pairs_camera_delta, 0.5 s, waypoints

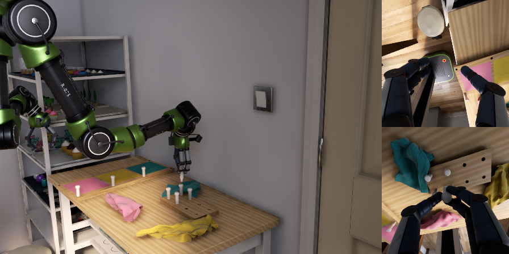R -36 162 1436, 2 98 21, 42 18 -89, 1, tips 0 -12 144, 12 10 146, -12 2 145. L -663 83 1683, 2 98 21, 96 -8 27, 60, tips 0 39 145, 12 -38 146, -12 -37 146. Base. Camera 1383, -3 -98 -21

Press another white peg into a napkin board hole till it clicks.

R: position x=-84 y=-10 z=+54 rotation rx=+0.2 ry=-3.9 rz=-0.8 grip=-1 thumb thumb_x=+0 thumb_y=+5 thumb_z=-1 index index_x=+0 index_y=-8 index_z=-3 middle middle_x=+0 middle_y=+0 middle_z=+1 | L: grip=+1 thumb thumb_x=+0 thumb_y=+0 thumb_z=+0 index index_x=+0 index_y=+0 index_z=+0 middle middle_x=+0 middle_y=+0 middle_z=+0 | base forward=+0 left=+0 turn_left=+0.0
